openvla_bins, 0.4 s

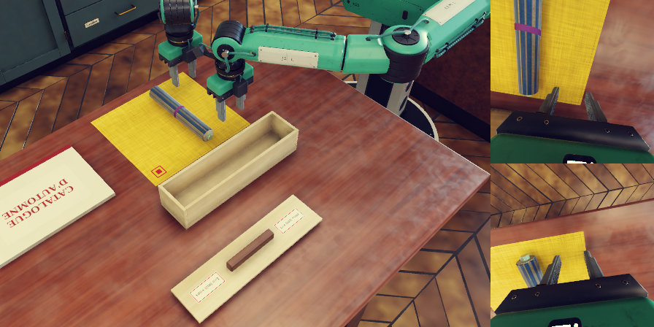R -167 -235 1372, -2 66 75, 73 -51 46, 46. L -36 -135 1273, -1 65 76, 72 -52 45, 52. Camera 922, 1 -65 -76

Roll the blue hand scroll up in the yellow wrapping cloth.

128 128 128 128 128 128 106 127 134 135 128 131 130 107
